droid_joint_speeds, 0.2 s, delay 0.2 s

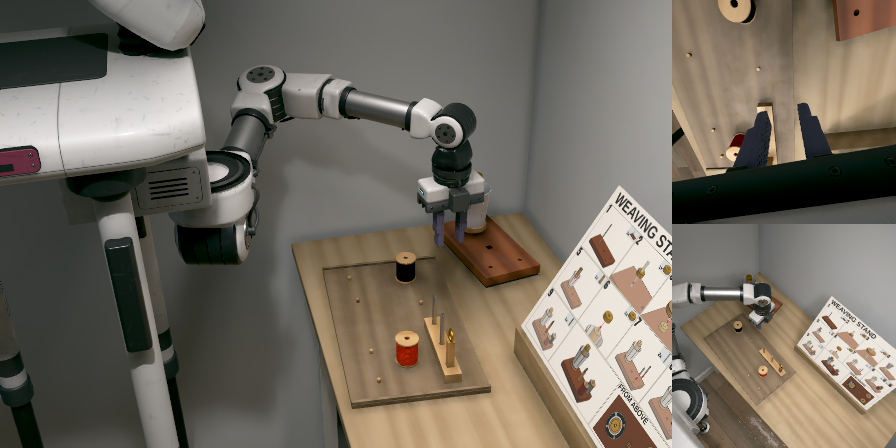R joints -74 103 87 115 77 87 44, 667 120 1010, 0 0 -100, 99 10 0, 30. Torso joints 683. Base. Camera 208 -1185 1857, 16 85 -51, 98 -21 -4

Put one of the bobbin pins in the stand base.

[0.06, -0.06, 0.15, 0.30, 0.16, -0.14, -0.34, 0.73, 0.000, 0.000, 0.000, 0.00]
